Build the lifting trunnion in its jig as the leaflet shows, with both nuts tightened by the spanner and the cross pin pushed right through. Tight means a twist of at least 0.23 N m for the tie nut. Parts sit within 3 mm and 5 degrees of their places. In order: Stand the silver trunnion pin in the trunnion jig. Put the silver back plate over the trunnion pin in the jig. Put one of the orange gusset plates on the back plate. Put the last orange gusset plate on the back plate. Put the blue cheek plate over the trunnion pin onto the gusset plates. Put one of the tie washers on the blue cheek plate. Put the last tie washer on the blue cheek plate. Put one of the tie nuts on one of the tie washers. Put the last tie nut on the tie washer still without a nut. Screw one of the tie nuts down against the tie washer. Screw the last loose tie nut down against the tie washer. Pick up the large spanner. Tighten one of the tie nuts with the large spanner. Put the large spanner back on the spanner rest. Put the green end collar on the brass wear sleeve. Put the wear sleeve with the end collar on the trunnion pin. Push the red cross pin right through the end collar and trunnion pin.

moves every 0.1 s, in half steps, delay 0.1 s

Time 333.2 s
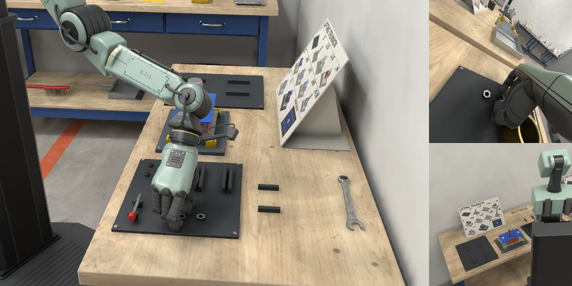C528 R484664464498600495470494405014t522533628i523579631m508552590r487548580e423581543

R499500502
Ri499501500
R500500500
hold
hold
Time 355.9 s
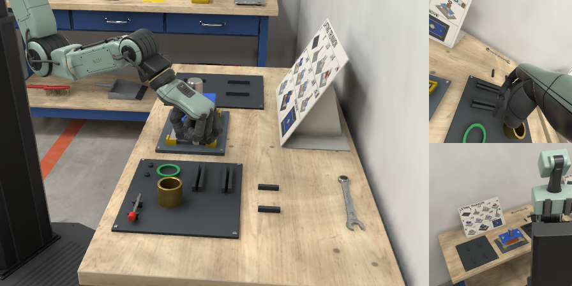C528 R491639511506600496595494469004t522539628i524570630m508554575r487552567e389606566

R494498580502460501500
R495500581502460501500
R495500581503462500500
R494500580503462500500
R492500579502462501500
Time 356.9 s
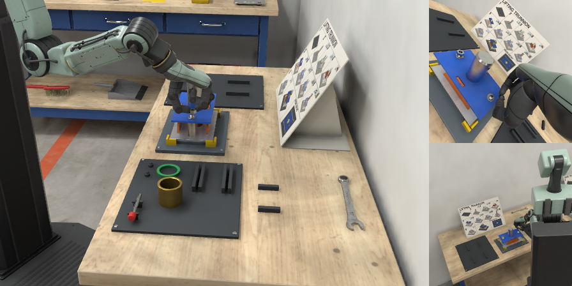C528 R487639551506600500594494534004t522539628i524570630m508554575r487552567e384609574

R499510507
R500502503502500501500
hold
hold
hold
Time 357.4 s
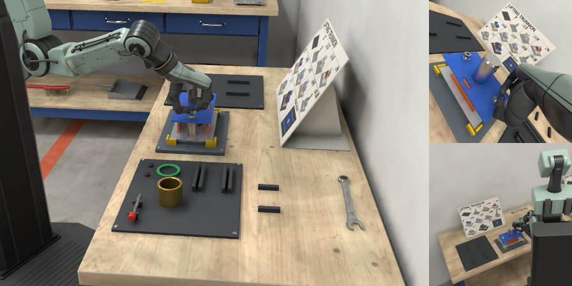C528 R487641553506600501593494536004t522539628i524570630m508554575r487552567e384609574

R500502500502500501500
R497506503502500504500
R497508503
R499506504500500503500
R499506504
R500500500
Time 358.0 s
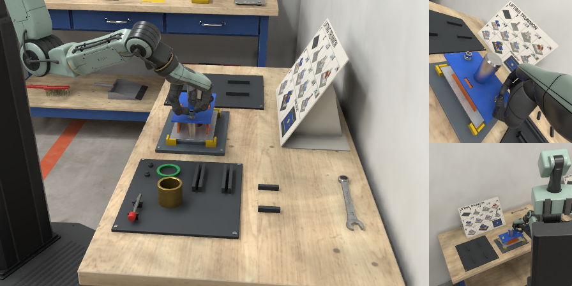C528 R486642553503600502593496536004t522539628i524569630m508554575r487552567e384609574

hold
hold
hold
hold
hold
R500500503500514500500
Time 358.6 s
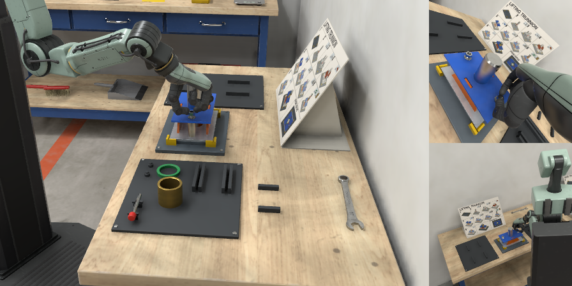C528 R486642553503600502593496536004t522539628i524570630m508554575r487552567e384609573

R500500503500530500500
R500500503500536500500
R500500503500536500500
R500500503500536500500
R500500503500538500500
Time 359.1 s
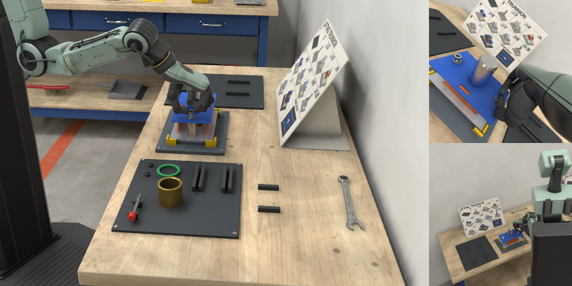C528 R486642553503600502600497509004t522539628i524570630m508554575r487552567e379610578

R499500502500538500500
R499500502498536499500
R499502502498536499500
R499502502500536500500
R500502503500536500500
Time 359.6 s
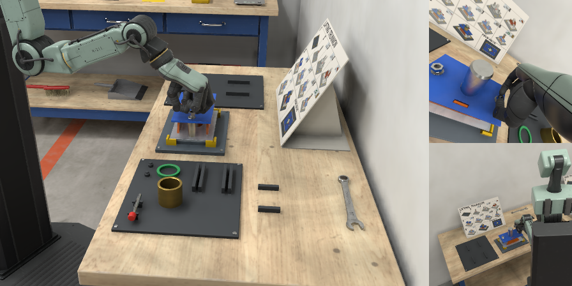C528 R486642553504600500596496474004t522539628i524570630m508554575r487552567e375611581

R500502503500536500500
R500502503500536500500
R500502503500538500500
R500502503500538500500
R500502503499536502500
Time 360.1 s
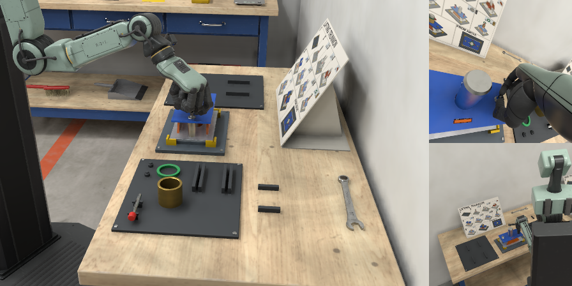C528 R486642553504600499581496442004t522539628i524570630m508554575r487552567e376611582

R500502503499536502500
R500502503500534500500
R500500503500520500500
Rt502505499i501494498
Rt500502499i500498499
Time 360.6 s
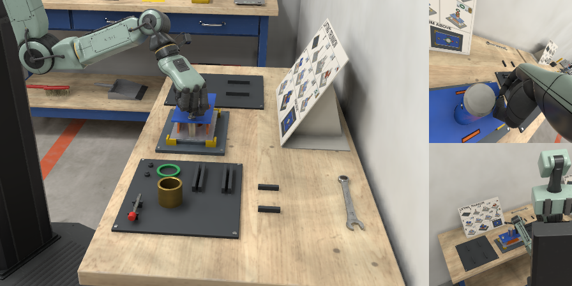C528 R485642553504600498563496423004t522539628i524570631m508554575r487552567e379610583

Rt500499500i500501500
R500502503
Rt500498500i500501500
Rt500498500i500501500
Rt500496500i500503500
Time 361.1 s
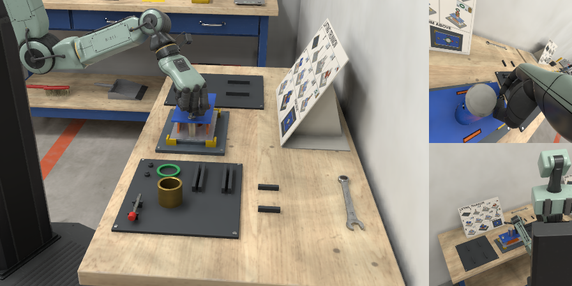C528 R486642553504600498564496423006t521537628i524572631m508554575r487552567e379610583

Rt500495500i499508499m500499504r500498504
Rt501497500m500499507r500498506
Ri499504500m500500507r500499506
Rt501501501m500500507r500499507
Rm499500507r500499506
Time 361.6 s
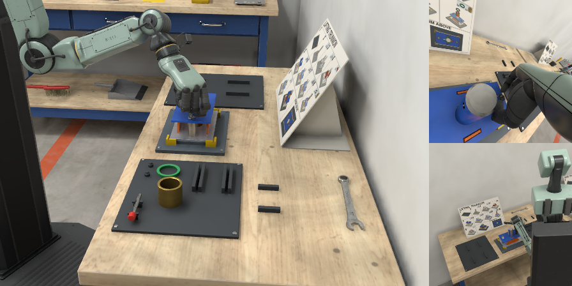C528 R486642553504600498564496423013t522534628i523579630m508553584r487550575e379610583

Rr500498505
Rm500500503
hold
hold
R500488500
R500474500
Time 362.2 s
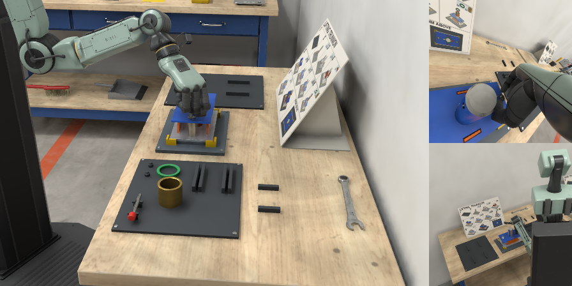C528 R485642553504600498564496423013t523534629i523579630m508552589r487548579e380610583

R500472500
R502478501
hold
hold
R500500500
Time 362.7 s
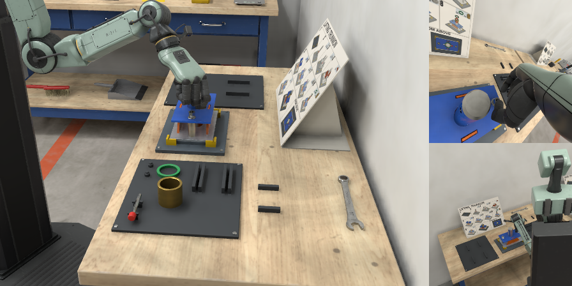C528 R486637554504600498564496423013t523534629i523579630m508552589r487548579e381610583

hold
hold
Rt515506503i499511506m500499505r500500502
Rt542527499i497541510m498511536r500499518
Rt554548486i502567501m496561560r496530556
Rt540563469i507573480m498614535r492591555
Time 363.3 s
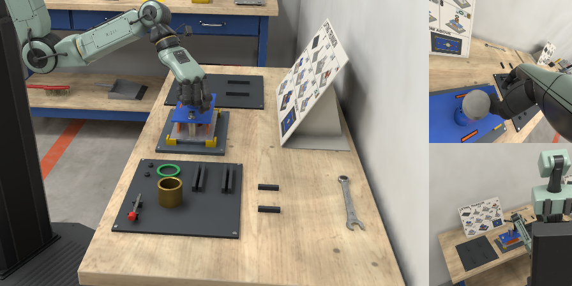C528 R486637554504600498564496423017t566559629i521623641m506568633r486550608e381610583

Rt507563461i510547476m500608496r492616517
Rt491542469i510520484r495590477
Rt488519486m501518487r500529484
Rt493502501i504497504m500498502r500505496
Rt494490514i503487513m500448523r501474516
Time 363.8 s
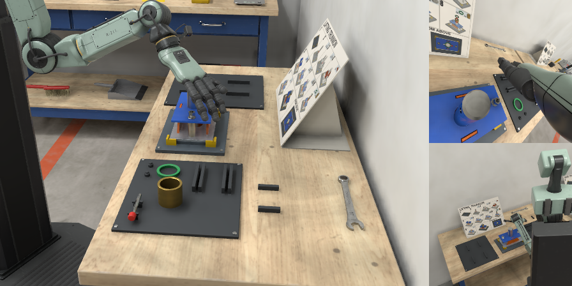C528 R486636553504600498564496423031t574622589i534669618m506675630r478666625e381610583

Rt486482520i503471523m501389501r505412513
Rt476477519i502468521m501387445r508384467
Rt475482511m501435431r507418429
Rt483493502i500490505
Rt493497500
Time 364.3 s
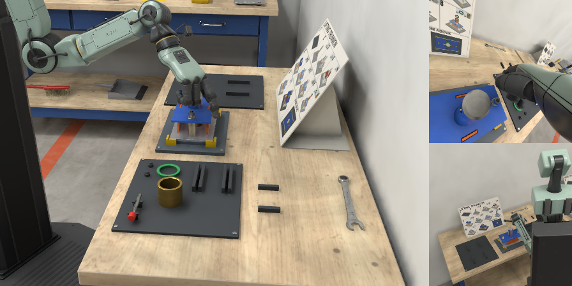C528 R486636554504600498564496423000t543596613i537633644m507547584r487544577e381610583

Rt499497502m500501493r500501494
R498498499502500501500i500499500
R490494500503496503500t500497501
R480490502505490504500t500499499
R462492502506482508500
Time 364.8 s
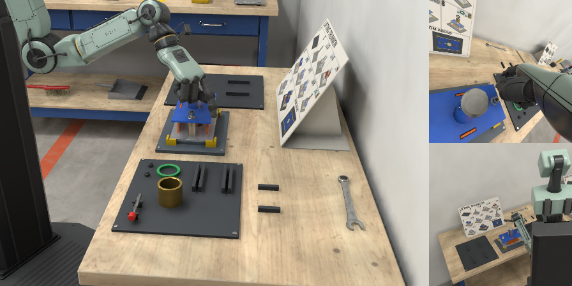C528 R483635554502600500566499425000t541593614i537631645m507548577r487545571e380610582

R449494502510474510500
R443496503508472512500
R445496501508474512500
R458502501507480511500
R476508501505488507500
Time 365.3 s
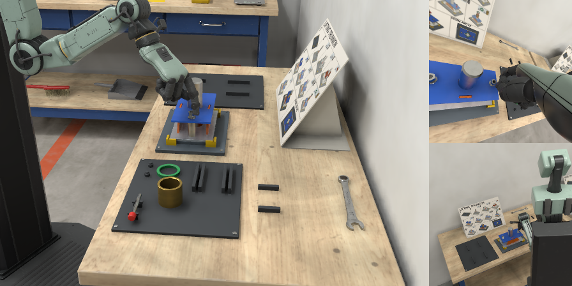C528 R469634554491599506582511443000t542593613i537632645m507548577r487545571e372611582

R489508501502494504500
hold
hold
hold
R499506502
R496512502
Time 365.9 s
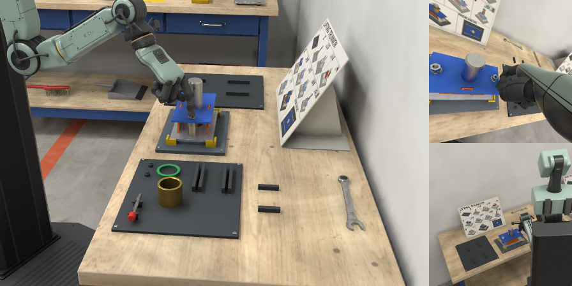C528 R468635555490599507583512445000t542593613i537632645m507548577r487545571e371611582

R492510504
R488506508
R486504517
R487502523
R494500526
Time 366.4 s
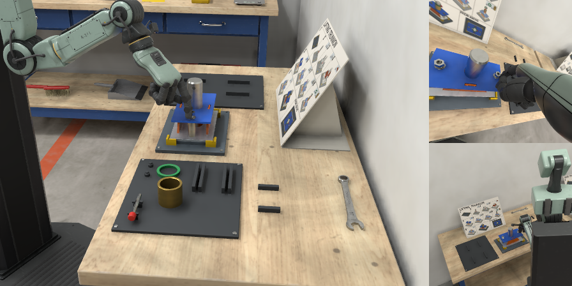C528 R465638557490599507583512445000t542593613i536632645m507548577r487545571e367612583

R501498527
R508498528502500501500
R515498525i504501500
R523500519500496500500i505503499
R528500507i504503499
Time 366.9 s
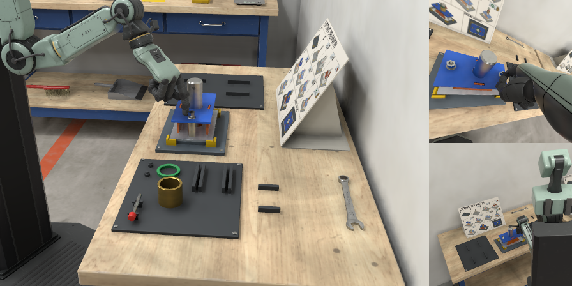C528 R466637564489599507582513444000t542593613i535629646m507548577r487545571e368611584

R528498494i504505498
R523498485i502505498
R514498480i499501500
R505500478i498500500
R495500478
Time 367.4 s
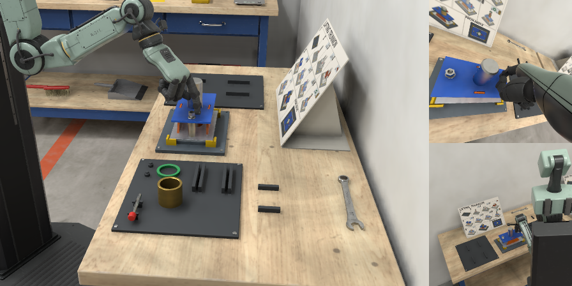C528 R471637561489599507583513445000t542593613i539633645m507548577r487545571e373611582

R485500480i498498501
R476500485
R471500494i497495502
R473500504i497495502
R480500515i499494502
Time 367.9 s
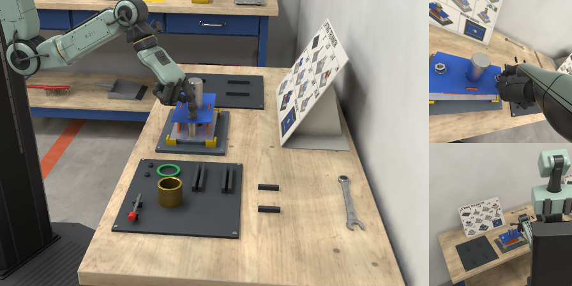C528 R467637557490599507582513445000t542593613i536635644m507548577r487545571e369611583

R487500523i500494502
R496500527i502494502
R507502526
R514502524i503499500
R519500515i503502499
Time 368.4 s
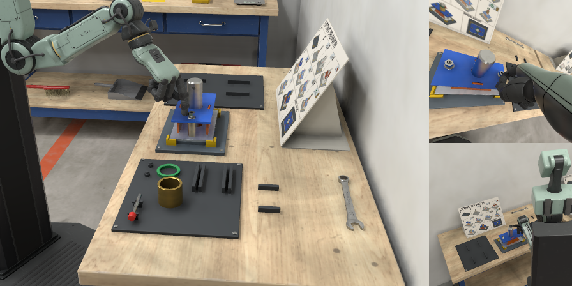C528 R465637562489599507582513444000t542593613i535627647m507548577r487545571e367612584

R521500506i502503499
R522500495i502504499
R520502485
R514500480i500503499
R505500475i499504499
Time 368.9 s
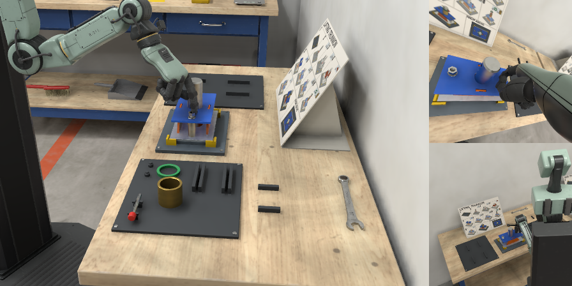C528 R471638562489599507583513445000t542593613i539629646m507548577r487545571e373611583

R493500474i498504499
R485500477i497502499
R476500485i496500500
R470502496i497498501
R475502505i499496501
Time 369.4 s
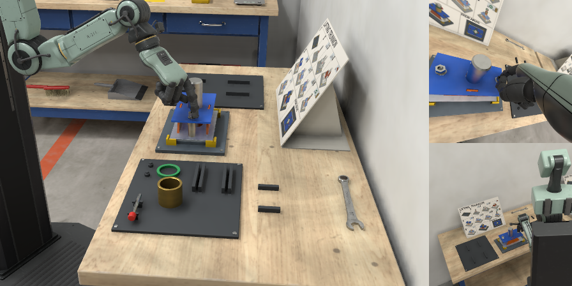C528 R468638557489599507583513445000t542593613i536636643m507548577r487545571e369611583

R481500513i500495502
R489500520i501496501
R498500522i502497501
R507500523
R514500524
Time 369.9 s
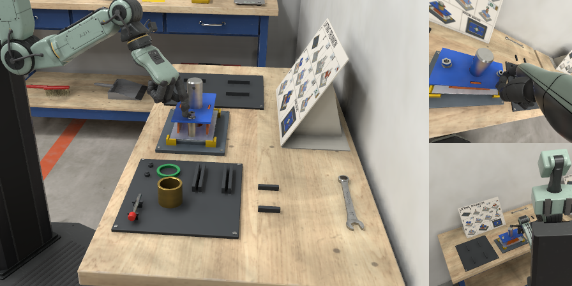C528 R464638561489599507582513444000t542593613i533630645m507548577r487545571e366612584

R523500516i504501500
R525500505i503502500
R523500493i503504499
R518500484i502505498
R515498479i500505498
